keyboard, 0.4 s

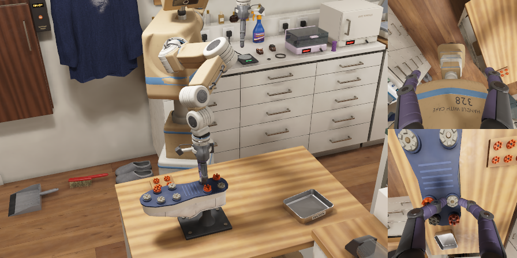R -7 896 1223, 0 100 0, -15 0 99, 20, tips 0 -19 145, 0 18 146. L 186 611 1838, 0 100 0, -14 0 -99, 126, tips 0 75 146, 0 -74 147. Base. Camera 1880, -2 50 87, 100 4 0

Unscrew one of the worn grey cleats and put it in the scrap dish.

R> d1 q20 x15
